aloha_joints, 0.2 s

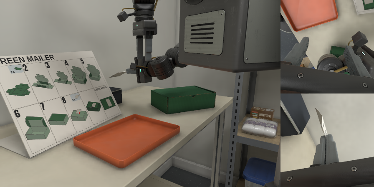R joints 86 -7 -132 85 13 -71 -155, 653 125 171, 93 34 -16, 14 8 99, 0. L joints 118 21 -107 123 -70 18 101, 434 142 251, 0 0 -100, 100 -1 0, 70. Torso joints 804. Base. Camera -308 438 308, 91 -34 -23, -36 -93 -1
[2.053, 0.366, -1.874, 2.143, -1.225, 0.310, 1.755, 0.64, 1.508, -0.120, -2.296, 1.483, 0.233, -1.238, -2.700, 0.00, 0.804, 0.000, 0.000, 0.000]

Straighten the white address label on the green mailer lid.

[2.053, 0.364, -1.873, 2.143, -1.225, 0.310, 1.756, 0.64, 1.510, -0.119, -2.300, 1.486, 0.235, -1.239, -2.699, 0.00, 0.804, -0.021, 0.001, -0.094]
